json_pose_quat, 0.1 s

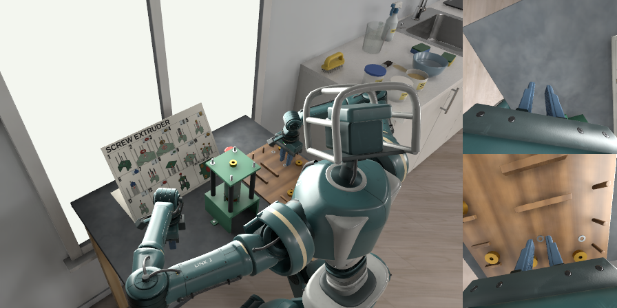R 416 -254 31, 1 -1 -100, 100 -1 1, 24. L 352 340 85, 1 0 -100, 84 -54 1, 22. Base. Camera -268 654 1090, 55 -49 -68, -65 -76 2
{"right": {"position": [0.416, -0.254, 0.031], "rotation": [0.006, 0.709, 0.705, 0.003], "gripper": 0.024}, "left": {"position": [0.352, 0.340, 0.085], "rotation": [0.004, 0.878, 0.478, 0.006], "gripper": 0.022}, "base": [0.000, 0.000, 0.000]}

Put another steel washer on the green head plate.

{"right": {"position": [0.417, -0.254, 0.026], "rotation": [0.007, 0.710, 0.704, 0.003]}}
